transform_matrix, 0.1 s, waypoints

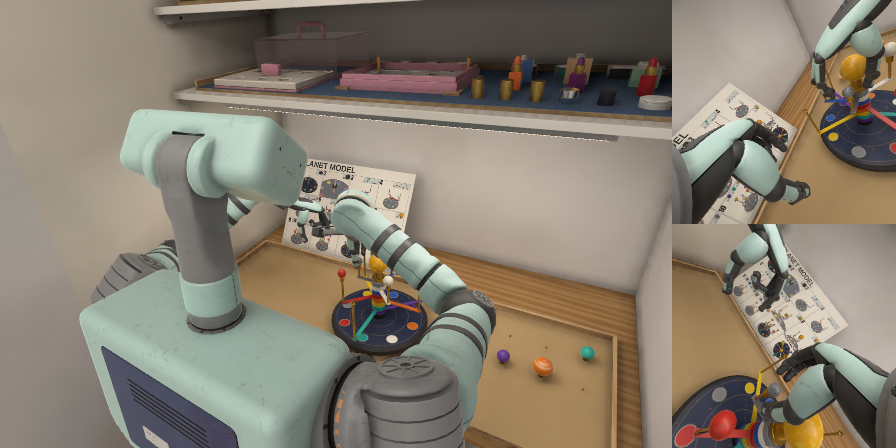R 500 93 188, 3 1 -100, 94 34 4, 38, tips 13 14 104, 20 65 106, 5 65 105. L 531 236 196, -9 -15 -98, -87 50 0, 32, tips 13 -9 105, 13 -69 105, 5 -36 63. Base. Camera -220 -345 737, 72 50 -48, 54 -84 -6
right matrix: -0.336 0.941 0.033 0.500 0.942 0.336 0.015 0.093 0.003 0.036 -0.999 0.188; gripper: 0.038; thumb: 0.013 0.014 0.104; index: 0.020 0.065 0.106; middle: 0.005 0.065 0.105
left matrix: -0.493 -0.866 -0.085 0.531 -0.853 0.500 -0.151 0.236 0.173 -0.002 -0.985 0.196; gripper: 0.032; thumb: 0.013 -0.009 0.105; index: 0.013 -0.069 0.105; middle: 0.005 -0.036 0.063
base: 0.000 0.000 0.000

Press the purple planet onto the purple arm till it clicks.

right gripper: 0.040; thumb: 0.013 0.013 0.104; middle: 0.005 0.066 0.105
left matrix: -0.481 -0.873 -0.081 0.531 -0.861 0.488 -0.146 0.237 0.167 0.000 -0.986 0.195; gripper: 0.033; thumb: 0.013 -0.008 0.104; index: 0.013 -0.070 0.105
base: 0.000 0.001 -0.001
